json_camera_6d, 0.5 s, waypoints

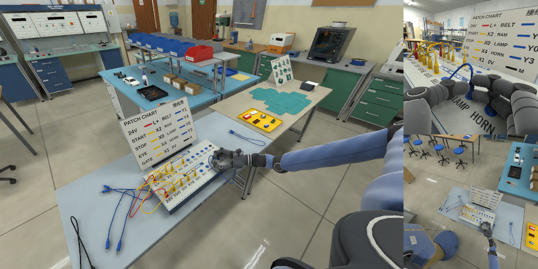R 62 141 919, -98 2 19, 13 -64 76, 3, tips 0 -14 159, 15 11 160, -15 13 161. Base. Head -23 38. Camera 751, 0 -78 -62
{"arm": {"position": [0.062, 0.141, 0.919], "rotation": [-0.135, -0.767, -0.628, 0.129, -0.642, 0.756], "gripper": 0.003, "thumb": [0.000, -0.014, 0.159], "index": [0.015, 0.011, 0.160], "middle": [-0.015, 0.013, 0.161]}, "base": [0.000, 0.000, 0.000], "head": [-0.401, 0.665]}

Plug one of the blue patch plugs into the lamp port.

{"arm": {"position": [0.063, 0.141, 0.919], "rotation": [-0.135, -0.767, -0.628, 0.129, -0.642, 0.756], "gripper": 0.020, "thumb": [0.000, -0.023, 0.160], "index": [0.015, 0.022, 0.160], "middle": [-0.015, 0.021, 0.160]}, "base": [0.000, 0.000, -0.001], "head": [-0.404, 0.665]}
